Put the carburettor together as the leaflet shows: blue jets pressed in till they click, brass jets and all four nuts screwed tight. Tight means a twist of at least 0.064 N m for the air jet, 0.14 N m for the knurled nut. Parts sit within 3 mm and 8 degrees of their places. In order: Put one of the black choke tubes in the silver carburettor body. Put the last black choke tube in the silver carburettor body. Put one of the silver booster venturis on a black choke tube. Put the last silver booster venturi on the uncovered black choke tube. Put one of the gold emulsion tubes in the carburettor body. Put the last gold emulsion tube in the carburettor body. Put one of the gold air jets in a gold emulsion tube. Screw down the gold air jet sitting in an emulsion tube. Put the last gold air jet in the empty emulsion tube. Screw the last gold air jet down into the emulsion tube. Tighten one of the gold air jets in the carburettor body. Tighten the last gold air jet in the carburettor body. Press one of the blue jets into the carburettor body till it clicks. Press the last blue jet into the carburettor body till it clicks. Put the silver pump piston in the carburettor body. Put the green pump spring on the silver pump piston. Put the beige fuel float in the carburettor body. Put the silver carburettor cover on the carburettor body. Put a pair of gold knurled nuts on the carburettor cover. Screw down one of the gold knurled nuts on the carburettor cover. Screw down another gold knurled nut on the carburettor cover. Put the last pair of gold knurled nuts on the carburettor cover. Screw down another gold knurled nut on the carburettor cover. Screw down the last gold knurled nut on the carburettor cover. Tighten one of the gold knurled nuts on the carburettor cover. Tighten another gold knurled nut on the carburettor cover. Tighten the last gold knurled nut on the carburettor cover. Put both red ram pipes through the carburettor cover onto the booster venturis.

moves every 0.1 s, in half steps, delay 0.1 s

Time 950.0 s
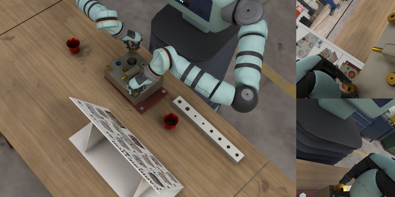C559 R509802485500600500600500506006t514526604i514552605m505537553e457784541 L513802435500600500591501542006t512473604i515447605m506462558e600762409

Lt498486497i502513496
Li502513496
Lt501486497
Lt497497500i504503500
Lt496499500i504500500
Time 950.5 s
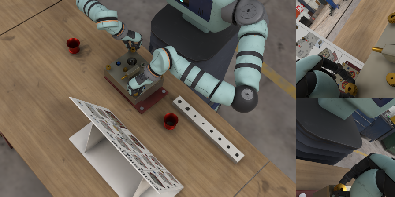C559 R509802485500600500600500506006t514526604i514552605m505537553e457784541 L513802435500600500591501542002t504470604i522450605m506462558e600762409

Lt495501500i505498500
Lt498503500i502497500
Lt503506500i497494500
Lt510507500i491494500
Lt513506500i487495500
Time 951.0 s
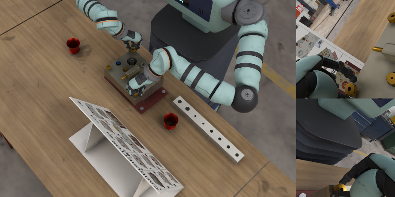C559 R509802485500600500600500506006t514526604i514552605m505537553e457784541 L513802435500600500591501542007t502474605i524446605m506462558e600763409

Lt511502499i490498499
Lt506496499i495505499
Lt502489498i499511498
Lt501486497i501514497
Lt498489497i502512497
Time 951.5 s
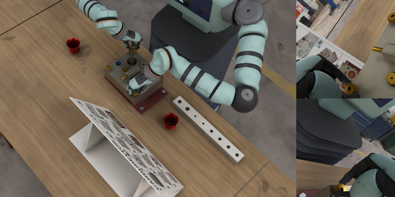C559 R509802485500600500600500506006t514526604i514552605m505537553e457784541 L513802435500600500591501542007t514474604i513446605m506462558e600763409

Lt498489497
Lt497489497i503511497
Lt497488497i503512497
Li504512496
Lt498487497i503513496
